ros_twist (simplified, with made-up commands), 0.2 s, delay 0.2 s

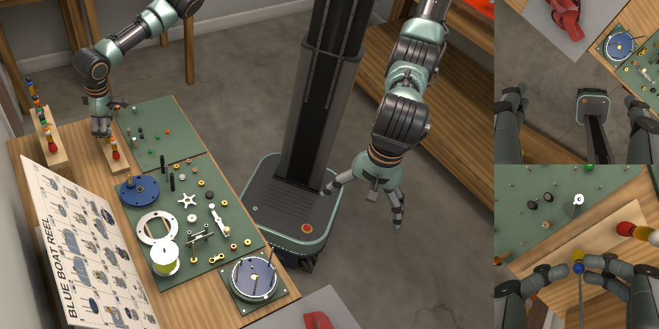R 511 -503 59, 0 0 -100, 93 36 0, 16, tips 0 -17 129, 12 15 131, -12 15 131. L 657 237 311, 0 0 -100, 0 -100 0, 126, tips 0 75 145, 12 -74 147, -12 -74 147. Base. Camera 1242 185 1007, -63 -21 -75, -39 92 7

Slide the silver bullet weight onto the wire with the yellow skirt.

right_twist: {linear: {x: -0.014, y: 0.045, z: 0.039}, angular: {x: 0.00, y: 0.00, z: 0.02}}
right_gripper: {position: 0.016}
right_thumb: {thumb_x: 0.000, thumb_y: 0.000, thumb_z: 0.000}
right_index: {index_x: 0.000, index_y: 0.000, index_z: 0.000}
right_middle: {middle_x: 0.000, middle_y: 0.000, middle_z: 0.000}
left_twist: {linear: {x: 0.000, y: 0.000, z: 0.000}, angular: {x: 0.00, y: 0.00, z: 0.00}}
left_gripper: {position: 0.126}
left_thumb: {thumb_x: 0.000, thumb_y: 0.000, thumb_z: 0.000}
left_index: {index_x: 0.000, index_y: 0.000, index_z: 0.000}
left_middle: {middle_x: 0.000, middle_y: 0.000, middle_z: 0.000}
cmd_vel: {linear: {x: 0.000, y: 0.000}, angular: {z: 0.00}}
